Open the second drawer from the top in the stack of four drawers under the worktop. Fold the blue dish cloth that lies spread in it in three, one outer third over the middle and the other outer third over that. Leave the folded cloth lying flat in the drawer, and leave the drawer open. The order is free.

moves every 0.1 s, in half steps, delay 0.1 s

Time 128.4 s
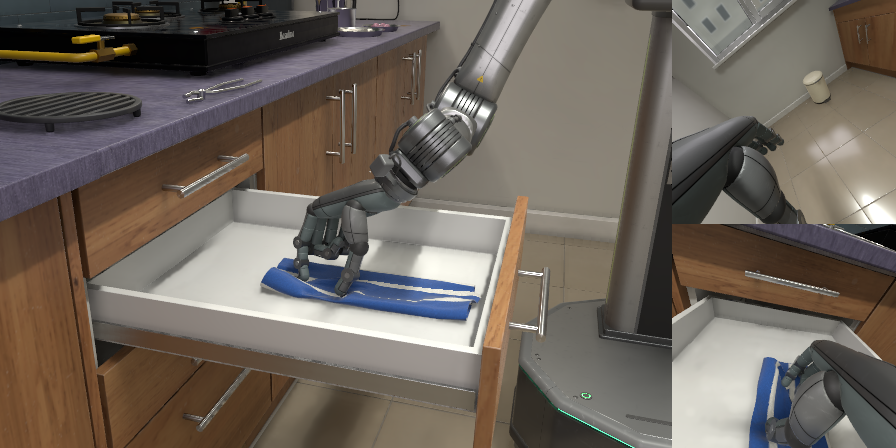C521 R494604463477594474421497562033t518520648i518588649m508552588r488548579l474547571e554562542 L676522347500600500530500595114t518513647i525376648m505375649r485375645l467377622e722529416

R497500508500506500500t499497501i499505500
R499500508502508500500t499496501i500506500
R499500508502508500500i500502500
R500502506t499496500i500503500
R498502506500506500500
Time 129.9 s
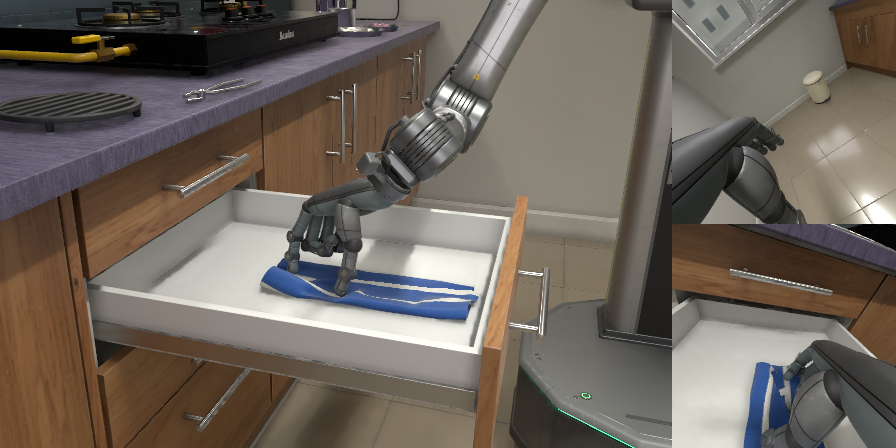C521 R491604466475594476426498568053t517506648i518602649m508552588r488548579l474547571e551561542 L676522347500600500530500595114t518513647i525376648m505375649r485375645l467377622e722529416

R502500502t499500500
R502500502502500502500t499502500i500499500
R504498500506500504500t500504500i500497500
R506496498509498509500t501510500i501491500m500500498r500500498l500500499
R506496496509498509500t500504500i500497500m500500501r499500500l500499500
R506498495507498509500t500506500i500498500m500500501
R506498495505498506500i500498500r500500501
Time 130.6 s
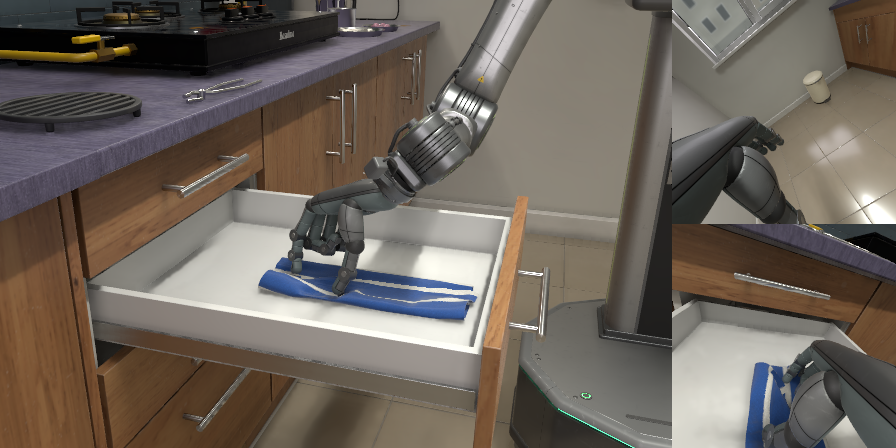C521 R492603465472594480426492567045t519512648i518596649m508552588r488548578l474547570e553562540 L676522347500600500530500595114t518513647i525376648m505375649r485375645l467377622e722529416

R506500495505498506500t500509500i501490500m500500498r500501498l501500498
R506500495504498504500t499502500i500497500m499500500r501500500l501500500
R506500495502496504500t499505500i500498500m500500501r500500501
R504502496502496502500t499502500i500498500m500500501
R504502496502496502500t499508500i500490499m500500498r500500499l500501499
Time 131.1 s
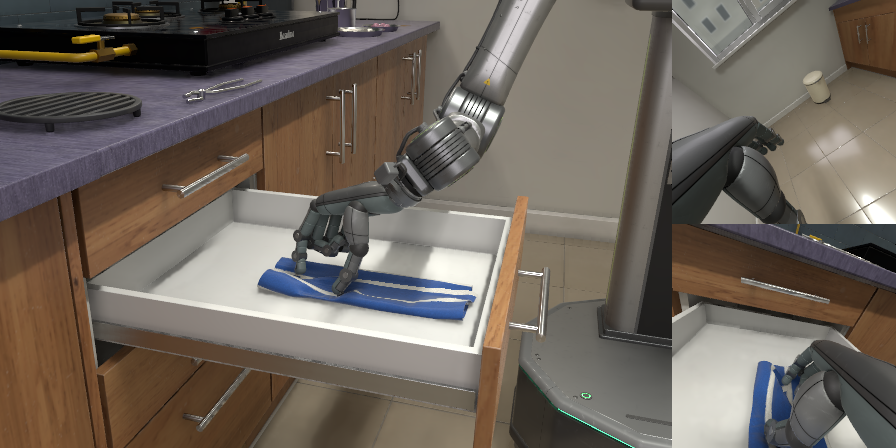C521 R493603464469593481425488565036t519518648i518592649m507552588r488548578l475546570e556563538 L676522347500600500530500595114t518513647i525376648m505375649r485375645l467377622e722529416

R502502498498496498500t499500500i499500500m500501500r500501500l500501500
R500504500496498496500t499502500i500499500r500501500
R498506504493500491500t499499500i500505500m500500501r500500501l500500501
R500508504493500489500i500502500
R500508504493500491500
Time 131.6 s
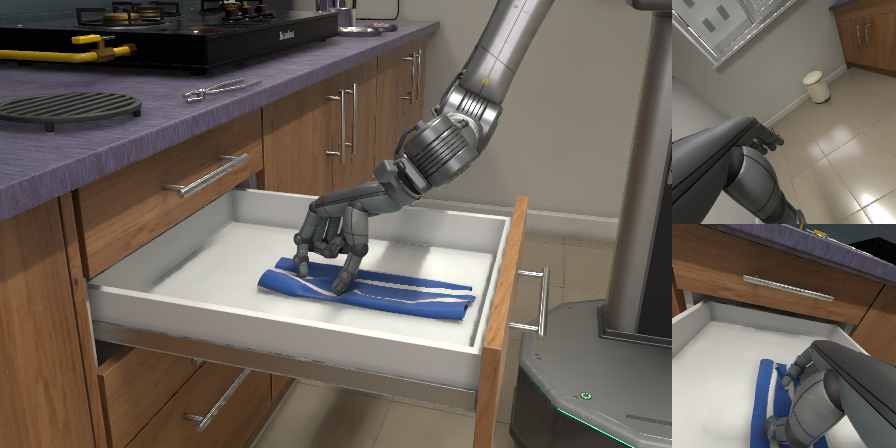C521 R493603463473594478423493564031t519522648i518589649m507552588r488548579l475547571e556563539 L676522347500600500530500595114t518513647i525376648m505375649r485375645l467377622e722529416

R500508504495500494500t498498501
hold
hold
Rt497497500
hold
Rt497496500
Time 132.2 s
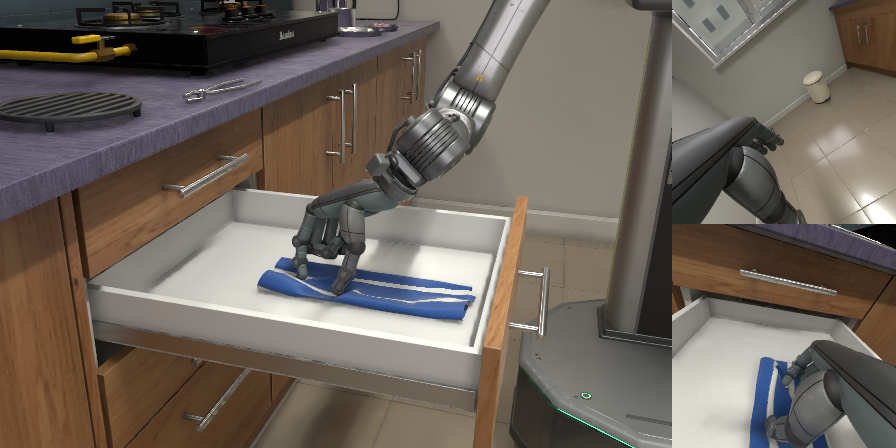C521 R493604463477594474423498564031t519522648i518590649m507552588r488548579l474547571e553562542 L676522347500600500530500595114t518513647i525376648m505375649r485375645l467377622e722529416

Rt497494500i500502500
R500504504502502500500t496493500i499503500
R500504504502504500500
R500504506502506502500t496491500i500505500
R500504506502506502500i500503500
R500504506502506500500t496490500i500505500
R498506506i500501500
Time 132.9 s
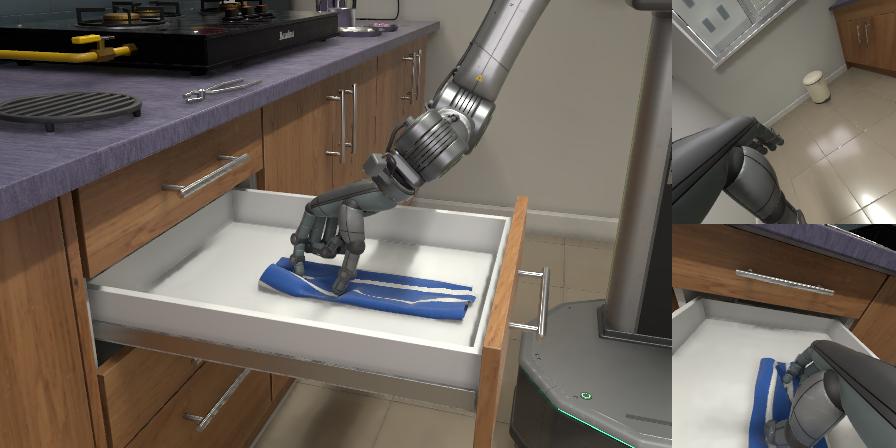C521 R493604464475594475425498566039t518516648i518595649m507552588r488548579l474547571e553562541 L676522347500600500530500595114t518513647i525376648m505375649r485375645l467377622e722529416

R498506506502504500500t496490500i500504500
R497506508t497492500i500501500
Rt497490500i500505500
R498506506502502500500t497491499
hold
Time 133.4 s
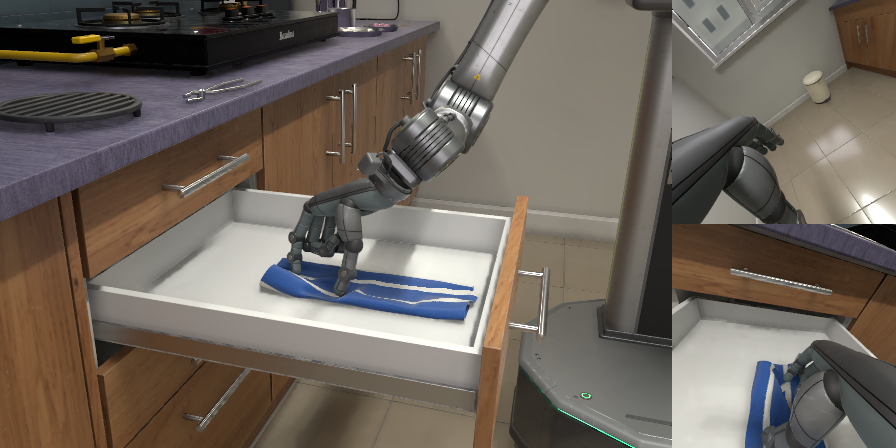C521 R492604465475594476426498568050t518508648i518600649m507552588r488548579l474547571e552561541 L676522347500600500530500595114t518513647i525376648m505375649r485375645l467377622e722529416

R500504504
R502504502t497497500
Rt500504501i501495501r500500499
Rt501511501i501491500m500500498r500500497l501500498
R502502502t501517500i501485499m500500496r500500496l501500497
R500492502t501519499i501485498
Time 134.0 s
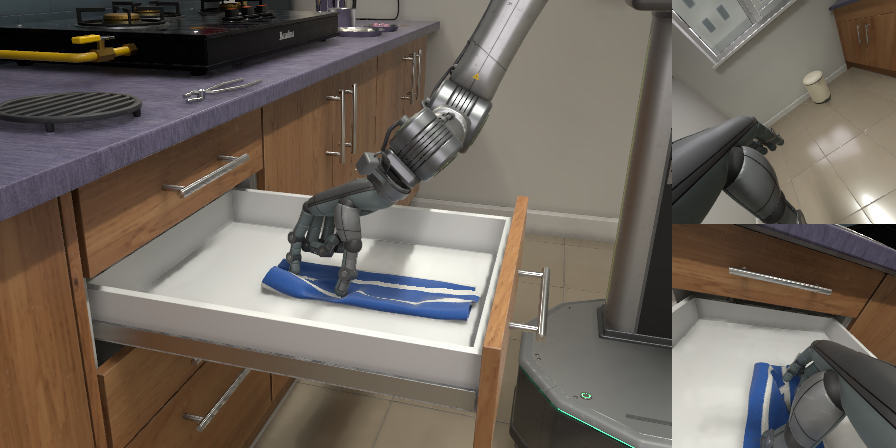C521 R492604466476594476427499568051t518506648i518597650m507552588r488548578l475547570e551561541 L676522347500600500530500595114t518513647i525376648m505375649r485375645l467377622e722529416

R500480502500500502500t499514499i500491499m500500496r500500496l501501497
R498470502498494502500t499508499i500495500m500500496l501501497
R496464504498488500500t500507499i500494500r500500497
R492470505498478500500t501515497i501486497m500500496r500501497l500500497
R487480507498470502500t502523495i503477494m500500496r500501497l500500497
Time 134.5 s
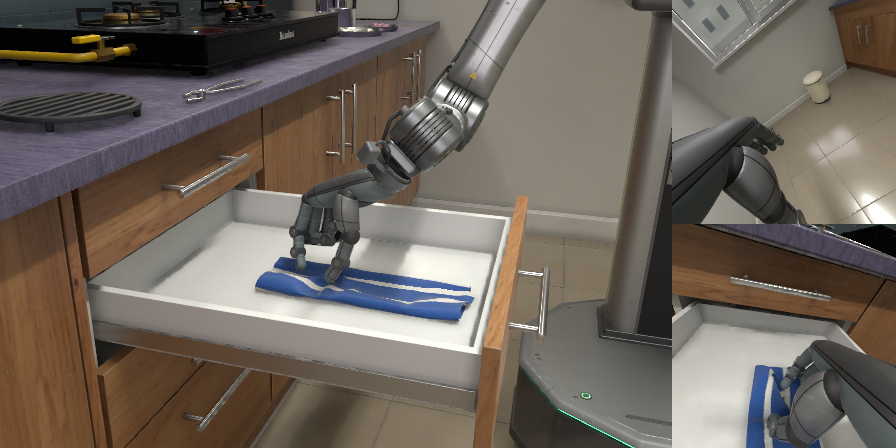C521 R491600466476594475425499566024t518526647i519582648m507552581r489548573l475548566e549560543 L675522347500600500530500595114t518513647i525376648m505375649r485375645l467377622e722529416

R483490509498462504500t499495502i499505502m500500508r500500507l500499506
R481494509496458504500t499491503i498511504
R481494509496458504500t498489503
R481496509496456504500l500500502
R483496509496456504500t500501500
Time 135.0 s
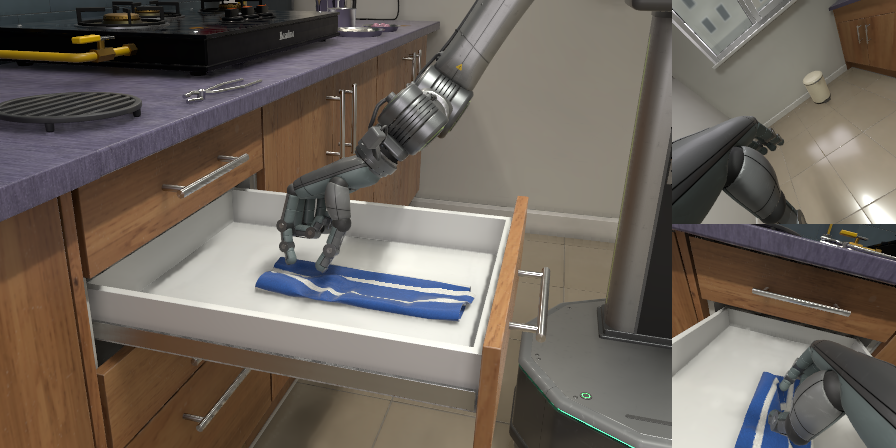C521 R488597467483593467409498542019t518529648i518581649m507551588r489548578l475547570e544556556 L676522347500600500530500595114t518513647i525376648m505375649r485375645l467377622e722529416

R481496509496456504500
R483496507496462504500
R490496505496476502500
R498496502
hold
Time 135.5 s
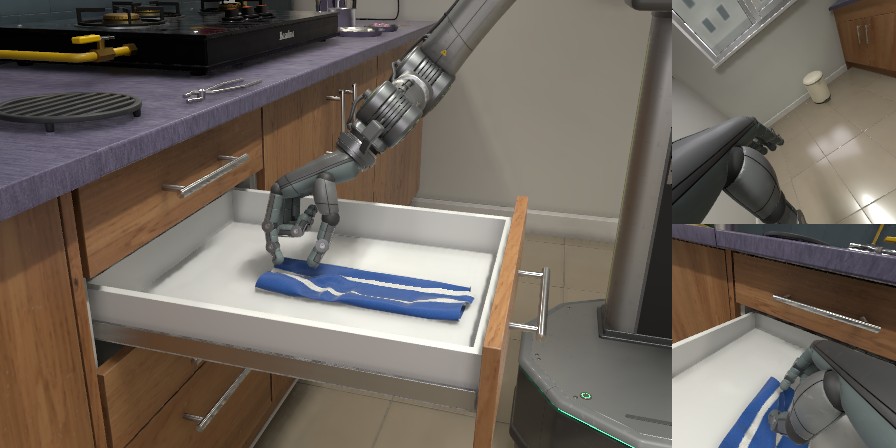C521 R484597468492592461401497513019t518530648i518582650m507552588r489548579l475547571e538550569 L675522347500600500530500595114t518513647i525376648m505375649r485375645l467377622e722529416

hold
R500498502500498500500t500499500
R496500502500492502500t500498500i500502499
R492502503498484506500
R486504505497478508500i500502500
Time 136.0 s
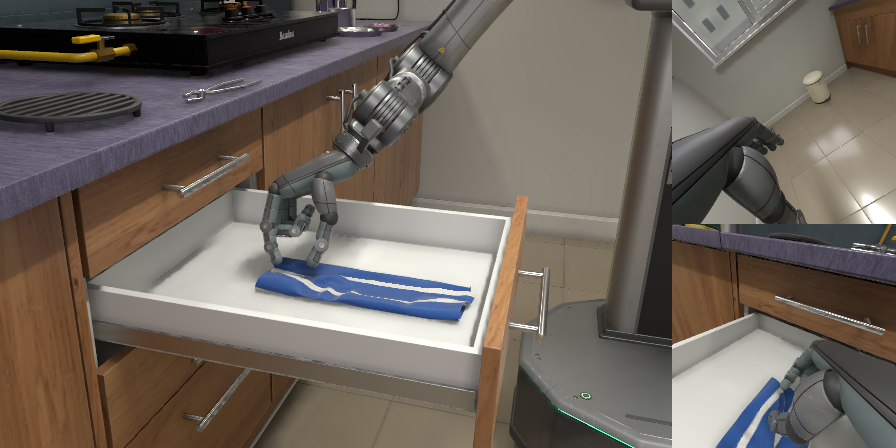C521 R484597468493592460401496509020t518529648i518582649m507552588r489548579l475547571e537549570 L675522347500600500530500595114t518513647i525376648m505375649r485375645l467377622e722529416

R483508507497474510500
R485512507497476510500
R490518505497480508500
R494520504
R498520502498494502500
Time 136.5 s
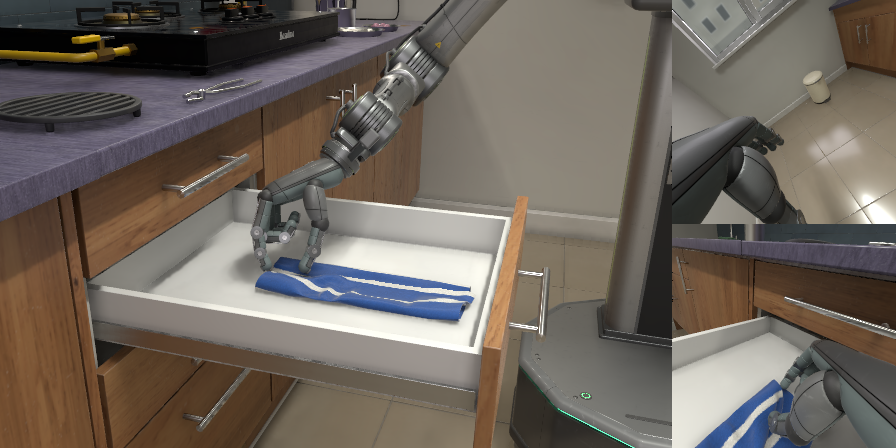C521 R480600469494590458401490492022t518528648i518584649m507552588r489548579l475547571e536546576 L675522347500600500530500595114t518513647i525376648m505375649r485375645l467377622e722529416

R500516502
R502512502
hold
hold
R500502500t499499501
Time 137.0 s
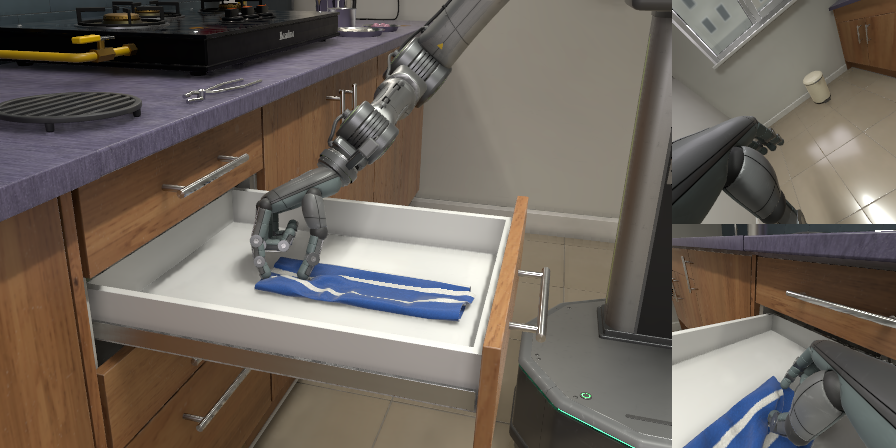C521 R480603469495590457401490490021t519529648i518584649m507552588r489548579l475547571e537547576 L676522347500600500530500595114t518513647i525376648m505375649r485375645l467377622e722529416

hold
Rt498498501
Rt498496500i499501500
R500504502500508500500t498495500i499502500
R500504504500514500500t498494500
R502502506500518498500
R502504506500520498500t498495501
R502504506500520496500t498495501
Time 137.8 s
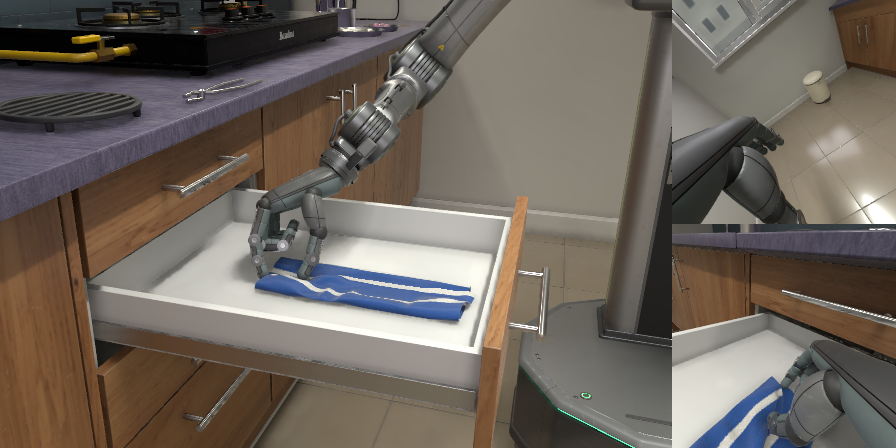C521 R480603469493590457401491496024t519527648i518586649m507552588r489548579l475547571e538548575 L676522347500600500530500595114t518513647i525376648m505375649r485375645l467377622e722529416

R502504504500518496500
R500504502502512498500t497494500
hold
hold
hold
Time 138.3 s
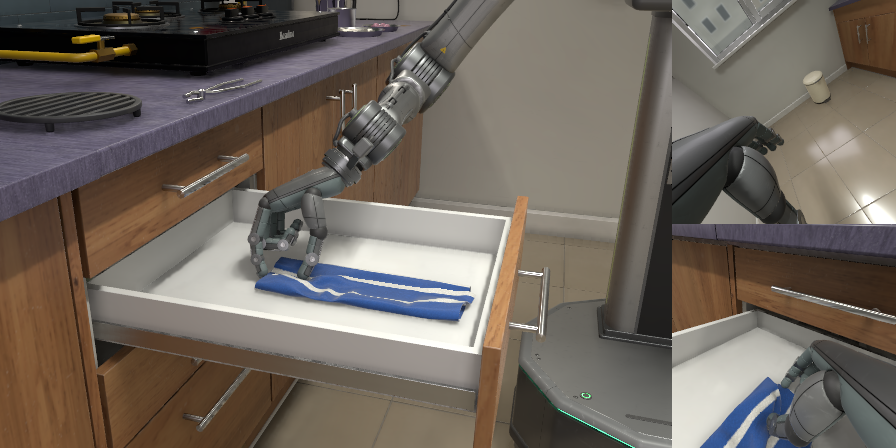C521 R479603470491590458401493507026t518525648i518586649m507552588r489548579l475547571e538549572 L676522347500600500530500595114t518513647i525376648m505375649r485375645l467377622e722529416

R504502502
hold
Rt497496501
R504492500500502500500
R504482500500502498500
R508474497502506496500
R515468491506510495500t500500499i500502500
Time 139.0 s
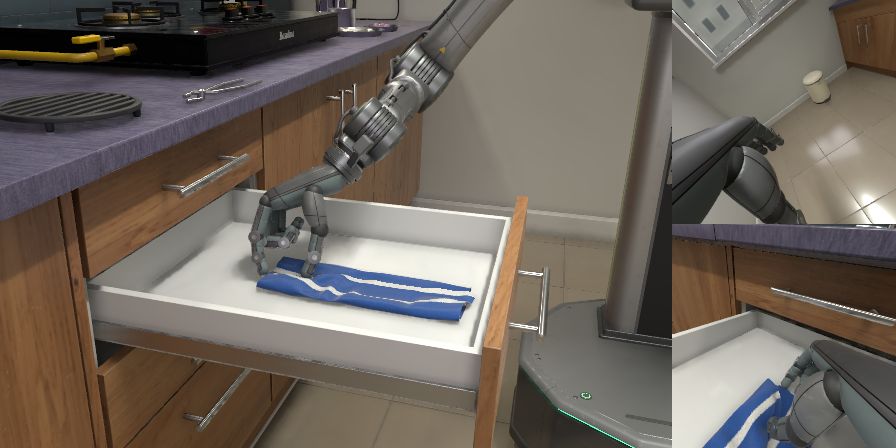C521 R480602470491591459401494508030t516521649i518586649m507552588r489548579l475547571e538549572 L675522347500600500530500595114t518513647i525376648m505375649r485375645l467377622e722529416

R525472488511520493500t502499499i500505500
R534480483513528491500t502496500i500508500
R538488481517534491500t502492500i500510500
R542492479519536491500t501490500i500511500
R544494479519536489500t500489500i500511500
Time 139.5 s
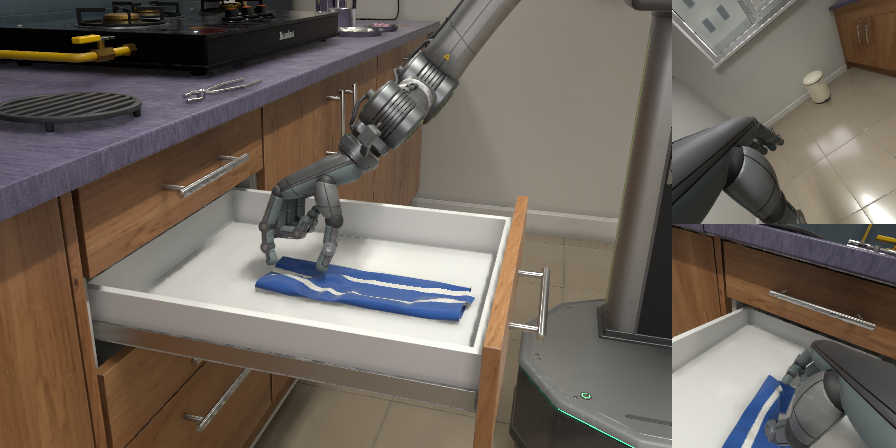C521 R486598467490594469404498526040t518516648i518595649m507552588r489548579l475547571e539552563 L675522347500600500530500595114t518513647i525376648m505375649r485375645l467377622e722529416

R544494477519538489500t500488500i500511500
R542496479519536491500t500489500i500510500
R540498479519534493500t500493500
R535504483516528497500
R529510484516522501500
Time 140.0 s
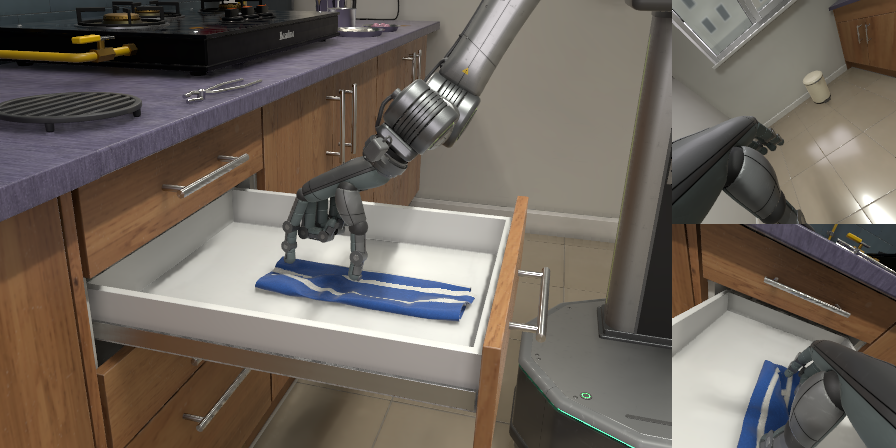C521 R495598463489598485414499552062t518501648i518610650m507552588r489548579l475547571e546558542 L675522347500600500530500595114t518513647i525376648m505375649r485375645l467377622e722529416

R523518490513514507500
R517520493511506509500
R510518497509502511500
R506512498507500509500
R504508500
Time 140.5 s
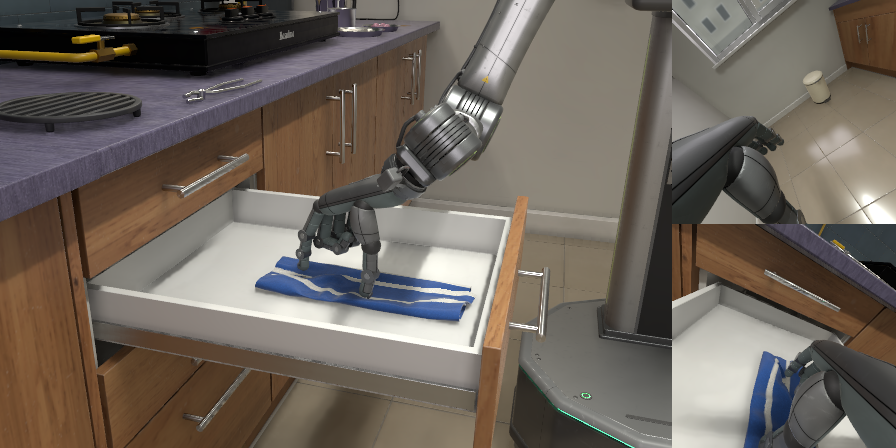C521 R498602462483598495419489558063t518500648i518611650m507552588r489548579l475547571e554562531 L676522347500600500530500595114t518513647i525376648m505375649r485375645l467377622e722529416

hold
hold
R498502502496498498500
R496506502495494494500
R496506502495492494500
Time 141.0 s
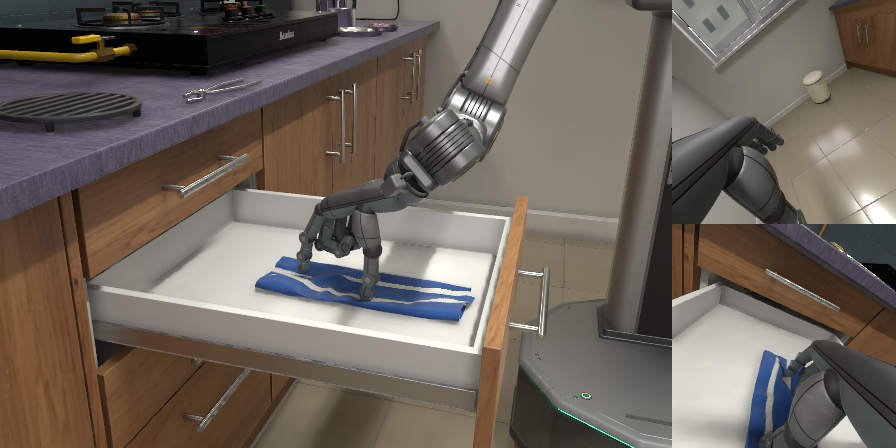C521 R498602462483598495419489557063t518501648i518611650m507552588r489548579l475547571e555562530 L676522347500600500530500595114t518513647i525376648m505375649r485375645l467377622e722529416

R496506500496488496500
R496506498498490496500
R498508500496494494500
R498510502496498494500t500503500i500497500
R498510504496500494500t500508501i500492501m500500497r499500497l500500498
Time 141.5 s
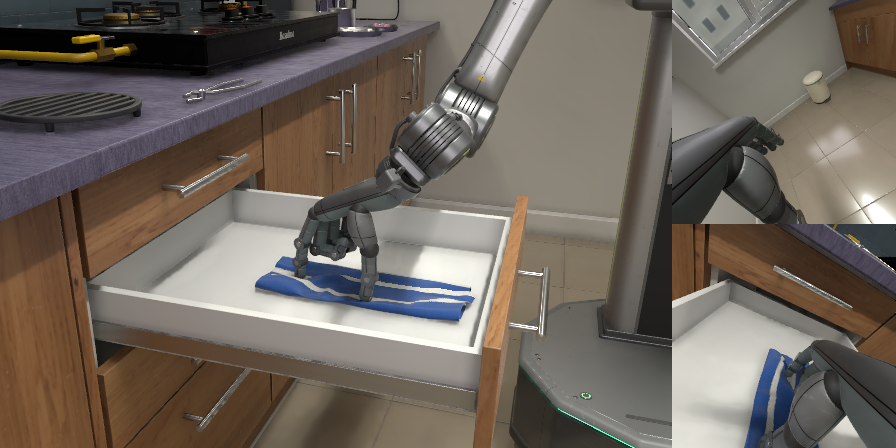C521 R498604461489599490415496552063t518501648i518611650m507552588r489548579l475547571e552561534 L676522347500600500530500595114t518513647i525376648m505375649r485375645l467377622e722529416

R500508502t500513501i500488501m500500496l501500497
Rt500512501l501500498
R500506504502502502500t500507500i500497500m500500499
R497508508502504502500t500498499i501505499m500500502r500500501l500500501
R497508510502506500500t499490499i500513499m500500504r500500503l500500502
